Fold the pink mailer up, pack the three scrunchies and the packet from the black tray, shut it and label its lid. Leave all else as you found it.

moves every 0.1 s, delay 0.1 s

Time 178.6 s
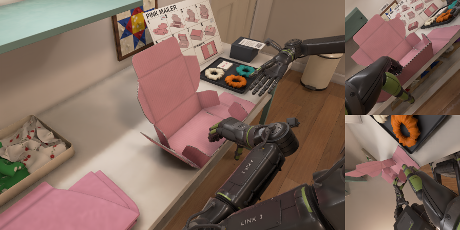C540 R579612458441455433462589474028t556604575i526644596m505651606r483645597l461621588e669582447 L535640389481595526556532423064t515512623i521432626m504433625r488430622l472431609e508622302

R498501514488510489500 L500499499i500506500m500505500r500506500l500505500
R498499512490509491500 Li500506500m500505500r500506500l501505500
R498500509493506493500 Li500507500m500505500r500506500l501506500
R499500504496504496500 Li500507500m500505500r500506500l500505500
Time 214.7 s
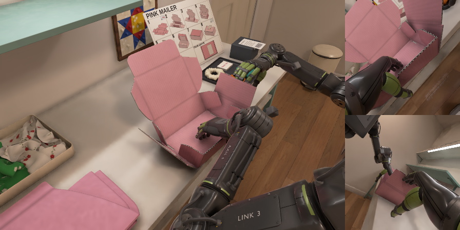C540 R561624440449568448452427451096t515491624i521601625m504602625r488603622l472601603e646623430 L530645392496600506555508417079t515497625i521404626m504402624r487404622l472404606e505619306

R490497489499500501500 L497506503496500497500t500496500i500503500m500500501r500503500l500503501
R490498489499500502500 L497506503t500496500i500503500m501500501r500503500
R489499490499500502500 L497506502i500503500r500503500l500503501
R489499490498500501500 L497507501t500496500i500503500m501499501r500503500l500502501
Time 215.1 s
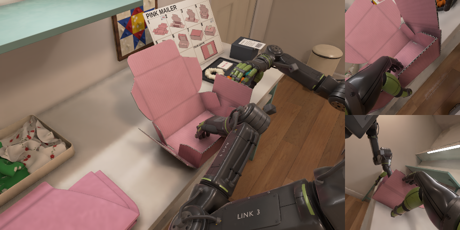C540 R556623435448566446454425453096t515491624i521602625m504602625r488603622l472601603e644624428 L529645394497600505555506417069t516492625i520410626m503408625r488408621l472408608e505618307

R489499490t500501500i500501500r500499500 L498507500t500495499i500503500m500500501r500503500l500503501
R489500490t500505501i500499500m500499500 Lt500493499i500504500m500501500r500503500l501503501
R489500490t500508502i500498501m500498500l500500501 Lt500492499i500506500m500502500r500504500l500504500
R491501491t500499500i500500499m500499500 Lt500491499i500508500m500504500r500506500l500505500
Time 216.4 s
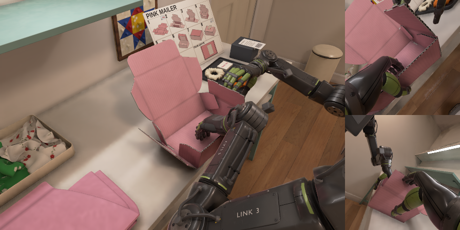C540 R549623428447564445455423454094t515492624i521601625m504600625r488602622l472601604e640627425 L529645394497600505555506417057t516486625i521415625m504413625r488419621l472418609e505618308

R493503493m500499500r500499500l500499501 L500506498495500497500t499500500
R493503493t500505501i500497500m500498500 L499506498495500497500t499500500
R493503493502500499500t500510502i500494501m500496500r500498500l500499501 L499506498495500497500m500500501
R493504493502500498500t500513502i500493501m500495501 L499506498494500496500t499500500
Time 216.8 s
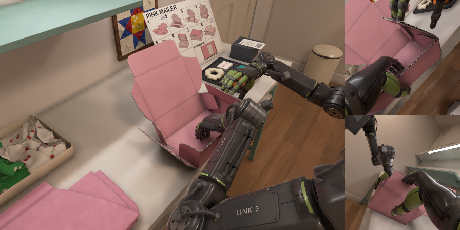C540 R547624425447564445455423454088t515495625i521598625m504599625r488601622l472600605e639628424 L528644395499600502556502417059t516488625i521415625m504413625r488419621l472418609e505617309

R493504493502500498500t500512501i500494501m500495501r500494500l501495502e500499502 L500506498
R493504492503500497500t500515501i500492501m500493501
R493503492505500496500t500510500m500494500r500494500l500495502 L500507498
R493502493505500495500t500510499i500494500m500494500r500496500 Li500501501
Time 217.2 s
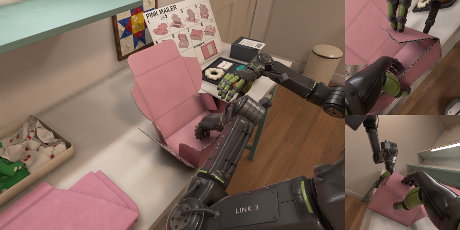C540 R544625423448567447453426452069t515510627i521591627m504596625r488596622l473595607e639628425 L528644395501600499556499417059t515488625i521415625m504413625r488419621l472418609e505617310

R494502494505500495500t500504499r500496500l500497501
R495503495505500495500t500506498i500494499m500496499r500496500l500497501 Li500501500
R496504495506500494500t500499499i500498500m500498500r500496500l500497501
R495506495506500494500t500502498i500492499m500491500r500490500l500491501 Lt500498500i501502500
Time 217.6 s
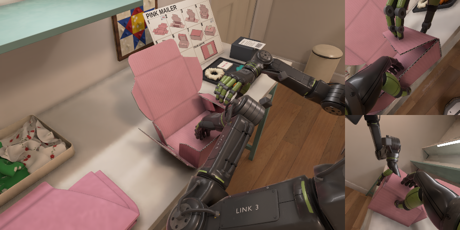C540 R542627421454575452448434446055t515518625i521587626m504589625r488590622l472591608e638627427 L528644395501600499556499417059t515488625i520415625m504413625r488419621l472418609e505617310

R495506495506500494500t500500499i500493499r500489500l500491501 Lt500499500
R497506496505500495500t500498499i500495499m500494500r500493500l500495501
R498508497505500495500t500495500i500499500m500498500r500502500l501501501
Rt500493500i500502500m500500501r500507500l501503500 Li500501500
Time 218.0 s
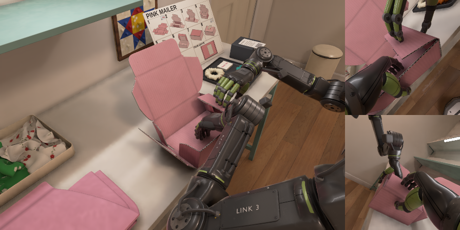C540 R542627420458581458444441442056t515514624i521584625m504586625r488579622l472583610e637625429 L528644395501600499556499417059t515488625i521415625m504413625r488419621l472418609e505617310

Rl500505499
Ri500502500 Lt500501500
L500507498497501498500
R497507497l500501500
Lt500499500
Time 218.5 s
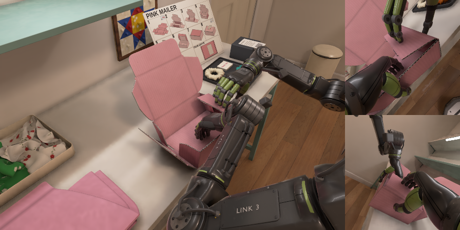C540 R542627420459581459443442441064t515508624i521587625m504588624r488586622l472589609e637625429 L529644395501600499555499417060t515489624i520415625m503413625r488419621l472418609e505617310

R498506498i501500500m500497502 L501506496t500501500r500499500l500498500
R498505498 L503505494498500499500t500505500i501497501m501498501r500494500l501496500
R498504498501500498500 L504502493499500499500t500510500i501493501m500495501r500488500l500489498
R499503498m500497502 L505498492500500500500t500507500i500496500m500499500r500491500l500492499
R499503498500500499500i499499500m500497502 L502490493501499501500t500511500i500490499m500493500r500488500l499489496
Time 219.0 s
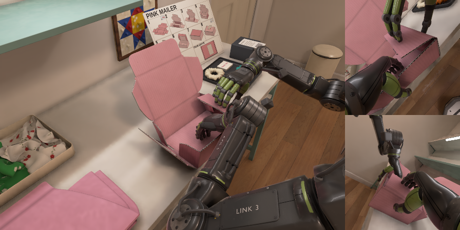C540 R542627420459581459443442441064t515508624i522587625m504587625r488586622l472589609e637625429 L529644394500600499556499417066t515492625i521412626m504409625r488415622l473414609e505617310

R500502499 L499479494502498501500i500493500r500493500l500494498e494493502
L497463495503497502500t500511499i500493500m500490500r500490500l500493497
L495453494503496502500t500506500i500496500m500495500l500494497
Rm500496500 L494459494503495502500t500507499i500494499m500493500r500493500l500494497
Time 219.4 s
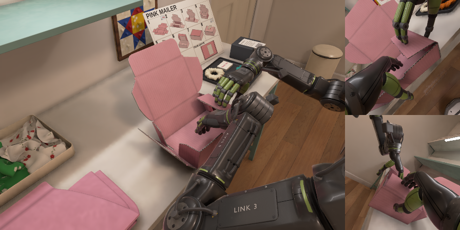C540 R542627420459581459444441442064t515508624i521586625m504587626r488586622l472589609e638625429 L529635391498600502558503419090t515506624i521401626m504400625r488401622l472402605e503615311

L491472493502494502500i500495499r500495500
L484484490501491501500i500497499
L475491487501489501500r500499500
L466496483500488501500e490493479
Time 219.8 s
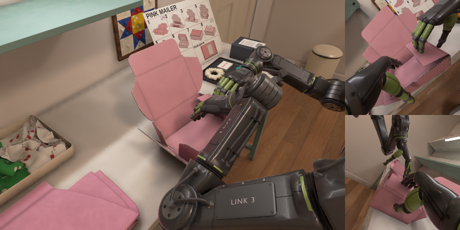C540 R542627420459581459444441442064t515508624i521586625m504587626r488586622l472589609e637625429 L525622388495600505566507425096t515512623i521395624m504393625r487393622l472396603e501611314

L460497481500488501500
L462498483501490500500
Rm500496500 L470500487501493500500
L483499493
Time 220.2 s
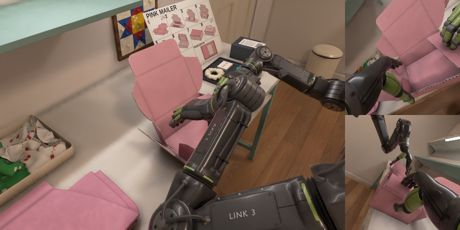C540 R542627420459581459444442442063t515508624i521586625m504587626r488586622l472589609e638624429 L509621381494600505577508437096t515512623i521396625m504393625r487393622l472396603e497609303

Rm500496500 L494499497
hold
hold
hold
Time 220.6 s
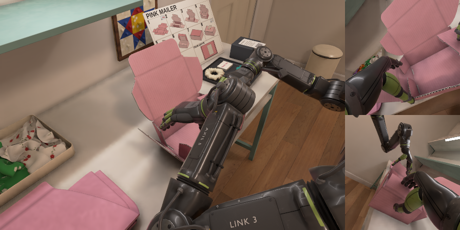C540 R542627420459581459444442442064t515508624i521586625m504587625r488586622l472589609e638624429 L504621380493600505579509439096t515512623i521396625m504393625r487393622l472396603e496608300

Lt500503499i500494498m500499499
Lt499511495i500488494m500492495r500496497l500498498
Lt499517490i500479487m500488492r500487492l499491494
Lt502519486i500480485m500481486r500484489l499487490
Rm500495499 Lt502513489i500486488m500487490r500485489l497481483
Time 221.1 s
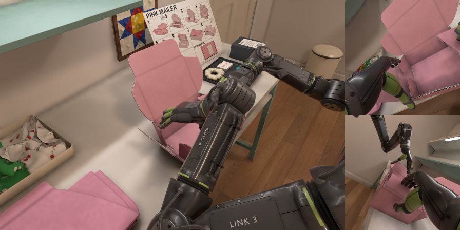C540 R542627420459581459444442442064t515508624i521586625m504587625r488586622l472589609e638624429 L505621380493600505579509439096t514526616i521381617m504384619r487384617l472392600e496608300

Lt500507493i500493493m500490492l498487487
Lt497503497i500497497m500495496r500492493
Lt499501498r500495496l499497496
Rm500495500 L500500500
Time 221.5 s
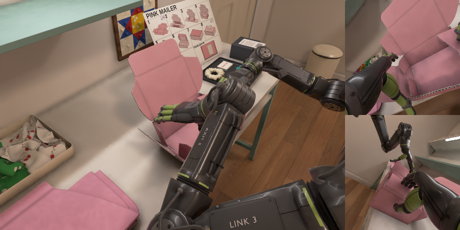C540 R541627420459581459443442442064t515508624i521586625m504587625r488586622l472589609e637624429 L504621380493600505579509439096t515536607i521371608m503371609r487372607l470377585e496608300

L497505502500500501500
R500500499m500495501 L494511503501500502500
L492516504503500504500
R500499500500500500500 L493517503503500504500
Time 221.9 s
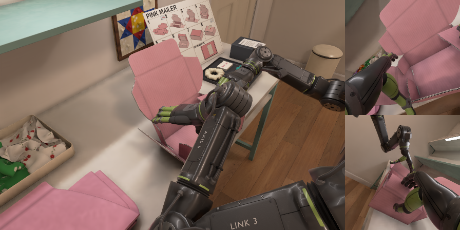C540 R541627420459581459443442442063t515508624i521586625m504586625r488586622l472589609e637624429 L503624381491599506579511439096t515536606i521370607m503370608r487369605l469375583e496609299

R501499500 L496515502503500503500
L499512501502500502500t500499501i500501500r500501501l501501501
L501508500502500502500t500496503i500502501m501501500r500504503l501502503
Rm500497500 L501506499t500494505i500503502m501502501r500504503l501503504
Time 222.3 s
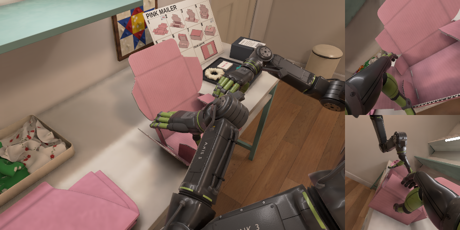C540 R541627420459581459444441442063t515508624i521586625m504585626r488586622l472589609e637624429 L501630382488599509578515440096t515537605i521371607m503370608r487369605l469375584e498611295

L503503499501499502500m500501501r500505504l501504505
Rm500498500 L505501498501499502500l501503503
L506501498502500503500
L506501498i500501501m500501501r500501501l500501501
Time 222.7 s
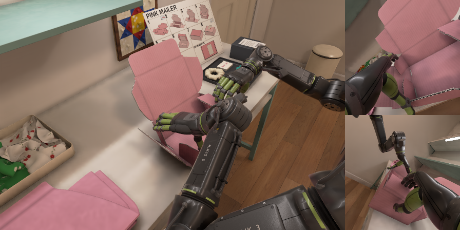C540 R542627420459581459444442442063t515508624i521586625m504585626r488586622l472589609e637624429 L502630382486598511578518440096t513534608i521373609m504371609r487375609l471380589e499612295

L507502498501500502500t502497503r500501501l500499499e500501499
Rm500499499 L506502499502500502500
L505502499t503497503i500501501m500501501r500501501l500499499
L504502499501500502500t503497502i500502501m500502501r500502501
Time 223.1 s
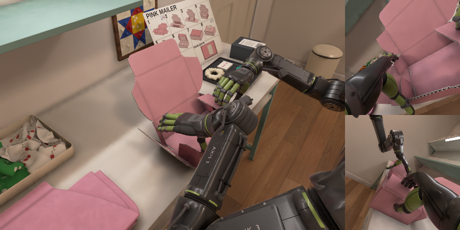C540 R542627420459581459444442442063t515508624i521586625m504585625r488586622l472589609e637624429 L504630381484598513578521440096t512532610i521374610m504372610r487376611l471381591e499612295

R500499500 Li500502501m500502501r500502501l500501500
Rm500499500 Lt502497502i500502501m500502501r500502501l500501501
Li500501501m500501501r500501501
hold
Rm501500501
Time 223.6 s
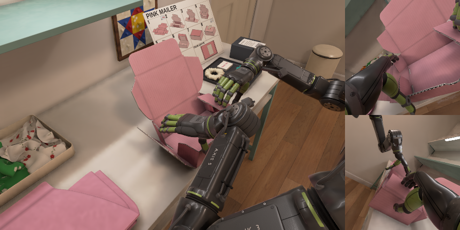C540 R541627420459581459443442442063t515508624i521586625m504585625r488586622l472589609e637624429 L505631381482598513577522440096t515529613i521377612m504375612r488379612l472383593e499613294

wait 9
Lt500499501
hold
Lt500499501i500501501m500501501
Lt500499501r500501501
Rm499500500 Lt500497501i500502501m500502501l500501500
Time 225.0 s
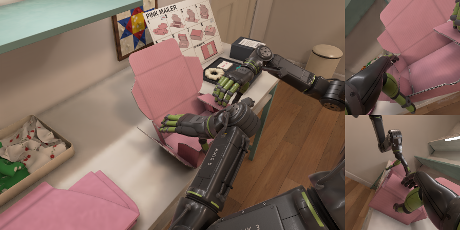C540 R541627420459581459443442442063t515508624i521586625m504586625r488586622l472589609e637624429 L505631381482597513577522440096t515527614i521377612m504375612r488379612l472383593e499613294

Lt500496502i500503502m500502501r500502502l500501501
Lt500494503i500504503m500503502
Lt500494503i500505503m500504502
Li500503502m500503502r500503502l500502501
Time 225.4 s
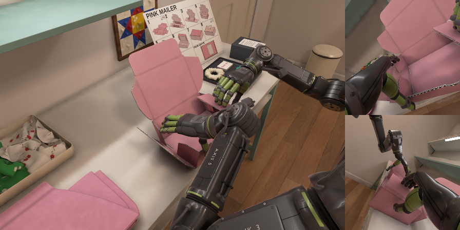C540 R542627420459581459443442442063t515508624i521586625m503586625r488586622l472589609e637624429 L505631381482597513577522440096t515523616i521381615m504378614r488381614l472385594e499613294

Rm501500500 Lt501500500i500500501m500501501l500502502
Lt501501500i500499500m500500501
Lt501500500i500501500m500501501r500502501l500502501
Lt500497501i500503501m500502502r500498498l500498499
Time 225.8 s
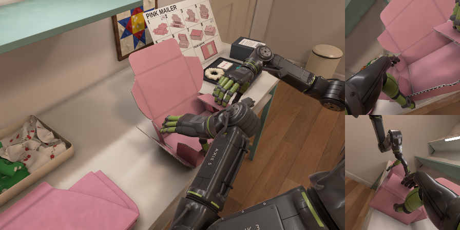C540 R541627420459581459443442442064t515508624i521586625m504587625r488586622l472589609e637624429 L505631381482597513577522440096t515521617i521382616m504380616r488383616l472386595e499613294

Lt500504498i500499500
Lt500499501m500499500
Rm500499500 Lt500504498i500498500m500500501
Lt500506497i500496498m500496498r500495497l500496497
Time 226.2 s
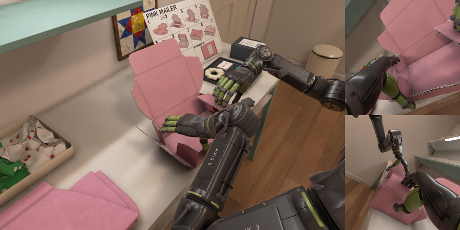C540 R541627420459581459443442442064t515508624i521586625m504587625r488586622l472589609e637624429 L505631381482597513577522440096t515521617i521382616m504381617r488381614l472385594e499613294

L500496499500500499500t499507496
L500493498499500498500t500505497i500496497m500496497r500496497l500497497
L500491498497501497500t500509493i500491493m500492493r500493494l499495495
L499492499497501496500t501503497i500496496m500496496r500496497l499496496
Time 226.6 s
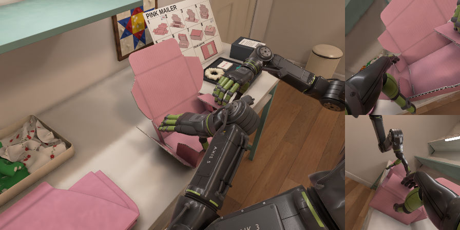C540 R541627420459581459443442442064t515508624i521586625m504587625r488586622l472589609e637624429 L505629381484598512578520440096t515529613i521378614m504377615r488376611l471382591e499612295

Rm501498501 L496495500496501495500t500505496i500494495m500494495r500494495l498494493
L492497502496502495500t500503496
L489499504497502496500
Rm500498500 L489500504498501497500
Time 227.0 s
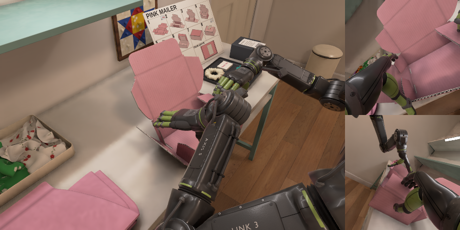C540 R541627420459581459443442442063t515508624i521586625m504587626r488586622l472589609e637624429 L503628381491599507577511437096t515536607i521370608m504370609r488370605l469375584e497610297

L493499501
hold
L500499499
hold
hold
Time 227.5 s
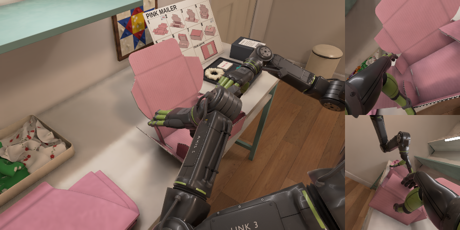C540 R541627420459581459443442442063t515508624i521586625m504586626r488586622l472589609e637624429 L500628382493600505577509437096t515536606i521370607m504369608r488369605l469375583e497609297

hold
L501501500
Rm500498499 L502503500
L502505499501500501500
L502505498
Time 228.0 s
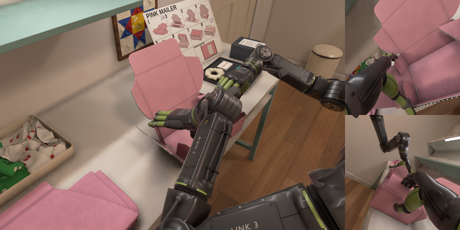C540 R541627420459581459443442442063t515508624i521586625m504586625r488586622l472589609e637624429 L500629382493600505577509437096t515536606i521370607m504369608r488369605l469375583e497610297

L504504497501500502500
L505503497502500502500
L506503496502500502500t500500501m500501500
L506503496502500503500
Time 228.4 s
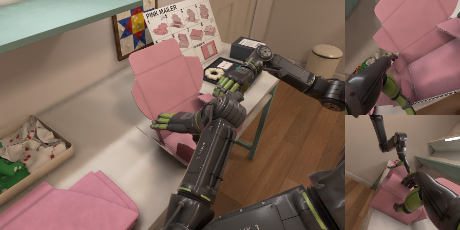C540 R541627420459581459443442442063t515508624i521586625m504586625r488586622l472589609e637624429 L502631382490599508577512437096t515537605i521370607m504368608r488369605l469375583e498611295

Rm501498501 L507504496503500503500
L507505496503500503500
L506505496502500503500t500499500
L506504497502500503500
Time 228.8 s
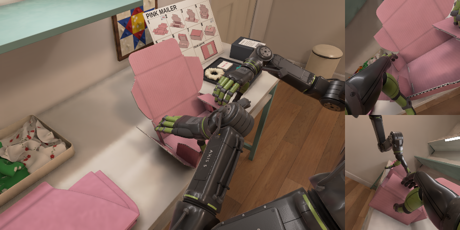C540 R541627420459581459443442442063t515508624i521586625m504586625r488586622l472589609e637624429 L504633380486598511576518437096t515537606i521370607m504370608r488369605l469375583e499613292

Rm500498500 L506504497503500503500
L506503497503500503500
L506503497502500503500t500501500
L506503497501500502500e501501498
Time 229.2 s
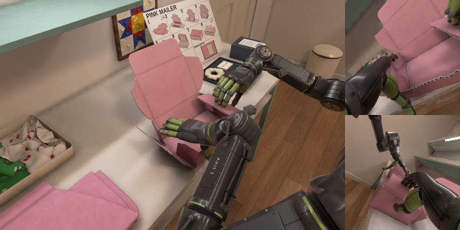C540 R541627420459581459443442442063t515508624i521586625m504586625r488586622l472589609e637624429 L506634379482597515575523438096t515536606i521370607m504370608r488369605l469375583e501615290

L506503498501500502500
L505503498502500502500
L506504498
L506504498501500501500
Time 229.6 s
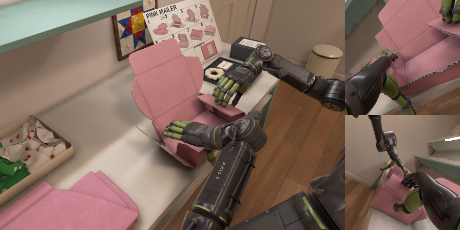C540 R541627420459581459443442442063t515508624i521586625m504586625r488586622l472589609e637624429 L508636379479596517574526439096t515537606i521370607m504370608r488369605l469375583e502615289

L506504498501500502500
Rm500498500 L505504498502500502500
L504503498502500502500
L503503498
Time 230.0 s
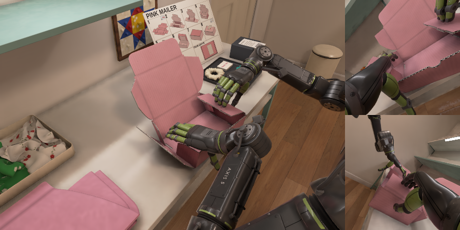C540 R541627420459581459443442442063t515508624i521586625m504586625r488586622l472589609e637624429 L510638378477596519574529439096t515537606i521370607m504370608r488369605l469375583e504617288

hold
hold
hold
L499492499499500498500
Rm500498499 L497485500497500496500
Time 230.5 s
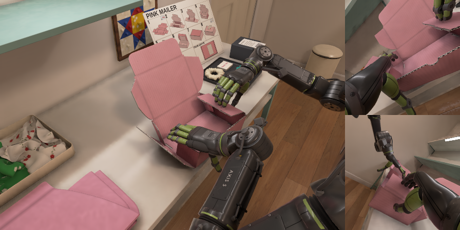C540 R541627420459581459443442442063t515508624i521586625m504586625r488586622l472589609e637624429 L511639378476595519573531439096t515537606i521370607m504370608r488369605l469375583e504618288

L493480501495500494500
L489479503494500493500
L485479506493500492500
L482481508493500492500e487484516
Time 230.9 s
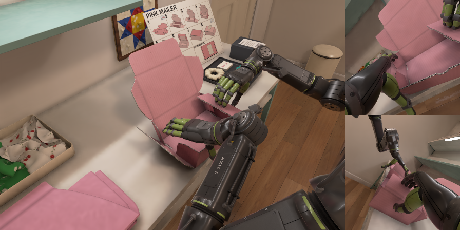C540 R541627420459581459443442442063t515508624i521586625m504586625r488586622l472589609e637624429 L509633378483597514575522438096t515537606i521370607m504370608r488369605l469375583e501614292

Rm500498501 L482487508495500493500
L484494508496500495500
L489500506497500496500
L494502503
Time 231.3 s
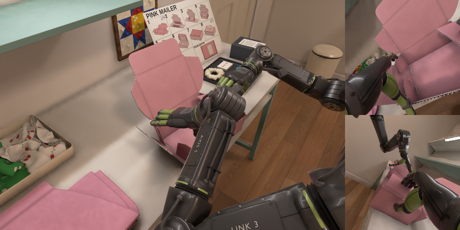C540 R541627420459581459444442442063t515508624i521586625m504586625r488586622l472589609e637624429 L501627382495600504577507437096t515537606i521370607m504370608r488369605l469375583e497609298

Rm499498500 L498504500
L500505499500499500500
L500505499
Rm500498500 L500504500500500500500
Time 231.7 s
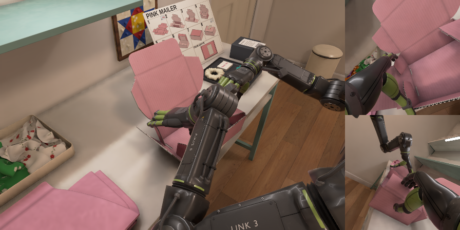C540 R542627420459581458444442442063t515508624i521586625m504586625r488586622l472589609e637624429 L500629383497600503577504437096t515537606i521370607m504370608r488369605l469375583e497609298

hold
hold
Lm501501501
hold
hold
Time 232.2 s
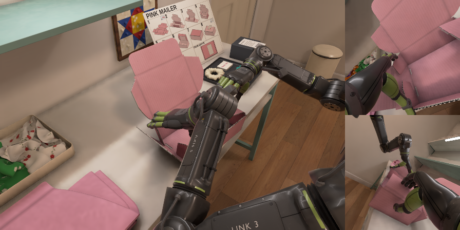C540 R542627420459581459444442442063t515508624i521586625m504586625r488586622l472589609e637624429 L500630383496600503577505437096t515537606i521370607m504368607r488369605l469375583e497610298

Lm501502502
L501501499
L502502498
L503502497500500500500m501503502
L505503497501500501500
L507503497501500502500m500505503
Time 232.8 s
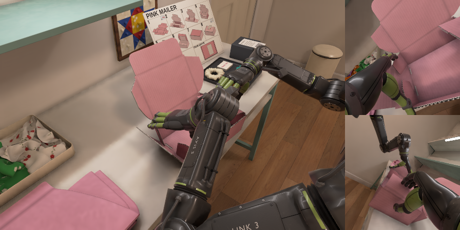C540 R541627420459581459444442442063t515508624i521586625m504586625r488586622l472589609e637624429 L500630382495600504578506437096t515537606i521370607m504367607r488369605l469375583e497610297

Rm500498500 L508504496502501502500
L507504497502501502500m500505503
L506504497502500502500t499499500m501506503
L506505497501500502500t500499500
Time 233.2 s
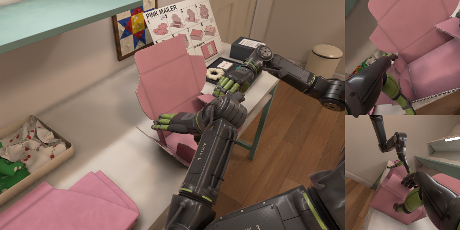C540 R541627420459581459444442442063t515508624i521586625m504586625r488586622l472589609e637624429 L502631381490599508577512437096t514537606i521370607m504369608r488369605l469375583e499612295

L506505497501500502500
L506506497501500501500t501500500
L505506498501500501500t501500500
Rm501499500 L504505498501501501500t501500500
